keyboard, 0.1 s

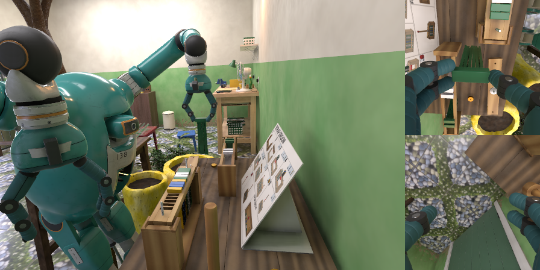R -219 210 315, 0 100 0, 81 0 59, 84, tips 0 -51 145, 12 50 147, -12 50 147. L -16 170 819, 1 100 0, -99 1 16, 38, tips 0 27 145, 12 -28 146, -12 -29 146. Base. Camera 504, -2 28 96, 100 6 0

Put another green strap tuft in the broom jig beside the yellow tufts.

L> a10 s21 x15
